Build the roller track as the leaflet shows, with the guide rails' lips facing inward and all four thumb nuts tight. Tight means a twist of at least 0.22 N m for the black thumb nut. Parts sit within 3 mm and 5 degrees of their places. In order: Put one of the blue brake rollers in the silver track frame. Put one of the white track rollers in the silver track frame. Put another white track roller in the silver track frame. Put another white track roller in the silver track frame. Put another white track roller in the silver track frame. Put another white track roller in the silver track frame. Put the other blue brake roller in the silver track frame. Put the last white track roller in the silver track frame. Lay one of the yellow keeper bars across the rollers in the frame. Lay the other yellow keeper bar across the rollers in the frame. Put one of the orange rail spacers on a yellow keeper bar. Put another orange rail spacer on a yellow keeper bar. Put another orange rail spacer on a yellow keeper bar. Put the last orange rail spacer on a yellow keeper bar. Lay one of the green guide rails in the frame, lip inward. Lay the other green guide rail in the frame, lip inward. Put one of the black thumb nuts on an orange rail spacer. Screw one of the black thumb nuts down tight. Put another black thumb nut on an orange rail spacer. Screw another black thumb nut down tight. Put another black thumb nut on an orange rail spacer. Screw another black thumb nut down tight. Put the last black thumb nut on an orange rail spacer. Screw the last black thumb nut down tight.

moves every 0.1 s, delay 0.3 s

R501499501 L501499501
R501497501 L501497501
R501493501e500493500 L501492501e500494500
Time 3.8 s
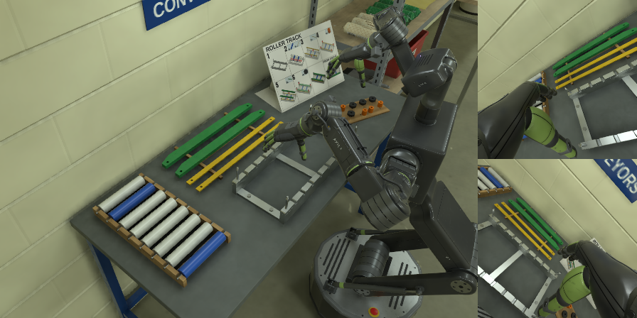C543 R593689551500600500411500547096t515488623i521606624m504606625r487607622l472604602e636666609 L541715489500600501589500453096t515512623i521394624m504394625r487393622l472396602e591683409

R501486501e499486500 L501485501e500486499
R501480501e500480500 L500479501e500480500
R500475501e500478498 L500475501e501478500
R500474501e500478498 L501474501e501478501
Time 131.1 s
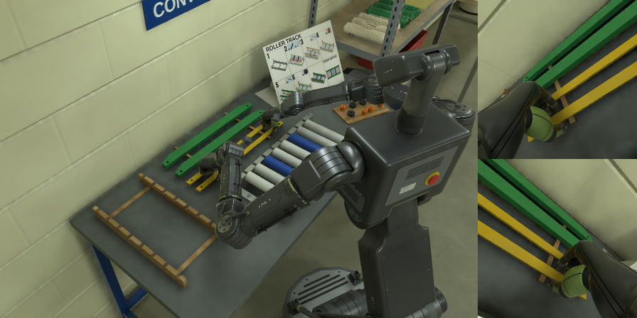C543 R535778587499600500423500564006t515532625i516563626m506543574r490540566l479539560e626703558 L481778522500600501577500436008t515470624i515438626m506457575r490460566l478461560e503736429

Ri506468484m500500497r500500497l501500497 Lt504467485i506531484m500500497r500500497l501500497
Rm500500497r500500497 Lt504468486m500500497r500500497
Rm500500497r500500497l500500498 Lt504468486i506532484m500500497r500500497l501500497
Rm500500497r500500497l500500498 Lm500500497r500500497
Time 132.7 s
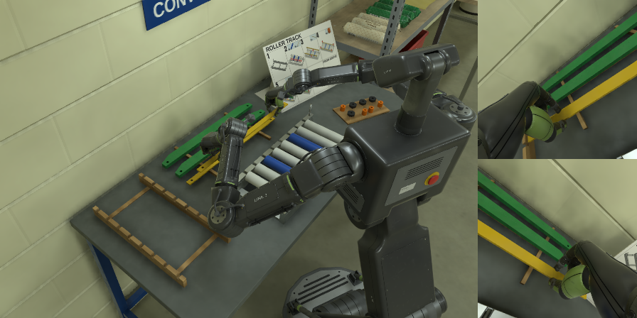C543 R545747589499600501426499567004t515534624i515563625m507545563r490543556l478542551e640685566 L488747526500600501574500433006t515468624i516440625m506455563r490459557l478459552e497730440

R565498508499509499500 L547497530500510500500e512505538
R564499508500509499500 L547498530501510500500
R565500508500510500500 L548499530501510500500
R565500508499510500500 L549499531500510500500
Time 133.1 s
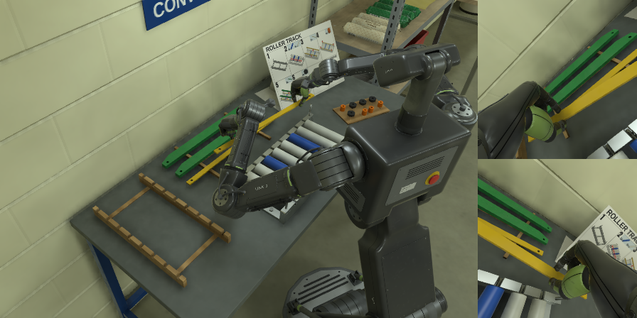C543 R569743593499600501435499576004t515534624i515563625m507545563r490543556l478542550e665681569 L505743538500600500565500424006t515468624i516440625m506455563r490457556l478458551e501732457

R564501507499510499500 L549499531500510500500
R561502506500509499500 L548500531501509499500
R549506504500507500500t506532485 L539504524501507499500
R533510503500505500500e524502488 L526509516501505500500
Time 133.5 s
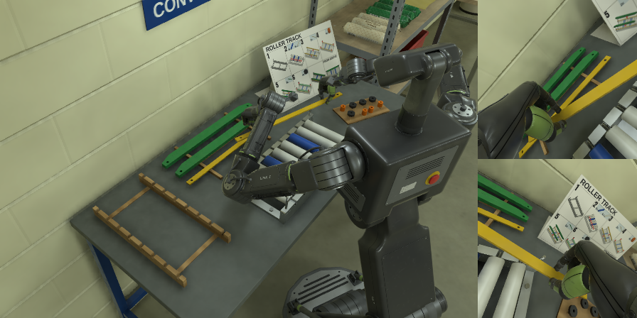C543 R600743598499600501449499586004t515534624i515563625m507545563r490543556l478542550e688681564 L528743554500600500551500414006t515468624i516440625m506455563r490457556l478458551e510734474

R516508500 L512508507501503500500
L503503501
R499500499
R499500499
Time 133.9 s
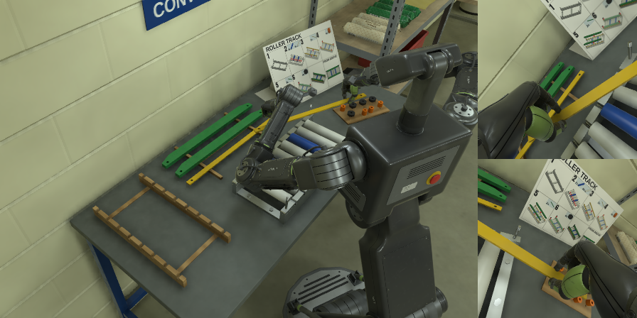C543 R616746600499600501456499590004t515534624i515562625m507545563r490543556l478542550e700682559 L540746562500600501545501410006t515468624i516440625m506455563r490457556l478458551e516735482

hold
B499499506
B498497519
B497494536
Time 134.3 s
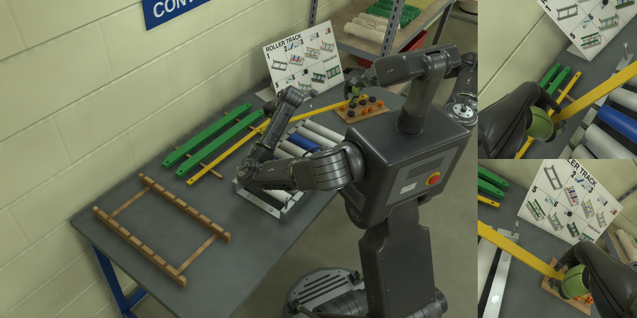C543 R616747600499600501456499590004t515534624i515562625m507545563r490543556l478542550e700682559 L540747562500600501544501410006t515468624i516440625m506455563r490457556l478458551e516735482

B497491549
B496489559
B495488567
B494488571
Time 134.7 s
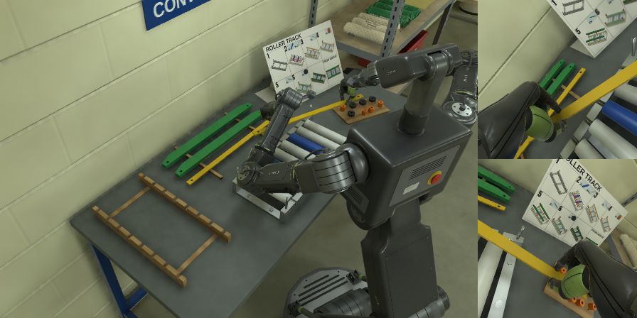C543 R607747599499600501449499586004t515534624i515562625m507545563r490543556l478542550e693682567 L534747556500600501551501414006t515468624i516440625m506455563r490457556l478458551e517735472

B494488569
B495489564
B496490555
B497492542
